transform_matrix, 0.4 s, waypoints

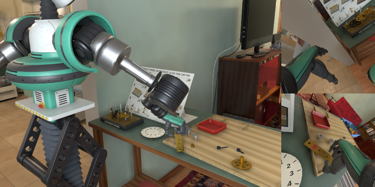R 402 -273 850, 3 -6 -100, 68 -73 6, 19, tips 16 23 107, 17 70 108, 6 43 72, -10 40 64, -21 39 58. L 229 381 942, 0 1 -100, -100 0 0, 96, tips 15 12 123, 21 -106 124, 4 -106 125, -13 -107 122, -28 -104 102. Base. Camera -470 -890 1390, 69 66 -29, 68 -73 -5
right matrix: 0.730 0.683 0.028 0.402 0.684 -0.727 -0.061 -0.273 -0.021 0.064 -0.998 0.850; gripper: 0.019; thumb: 0.016 0.023 0.107; index: 0.017 0.070 0.108; middle: 0.006 0.043 0.072; ring: -0.010 0.040 0.064; little: -0.021 0.039 0.058
left matrix: 0.002 -1.000 -0.001 0.229 -1.000 -0.002 0.006 0.381 -0.006 0.001 -1.000 0.942; gripper: 0.096; thumb: 0.015 0.012 0.123; index: 0.021 -0.106 0.124; middle: 0.004 -0.106 0.125; ring: -0.013 -0.107 0.122; little: -0.028 -0.104 0.102
base: 0.000 0.000 0.000

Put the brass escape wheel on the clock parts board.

right matrix: 0.524 0.851 0.028 0.403 0.851 -0.522 -0.051 -0.216 -0.029 0.050 -0.998 0.869; gripper: 0.015; thumb: 0.017 0.026 0.105; index: 0.017 0.065 0.106; little: -0.021 0.039 0.059
left matrix: 0.002 -1.000 -0.001 0.229 -1.000 -0.002 0.006 0.381 -0.006 0.001 -1.000 0.941
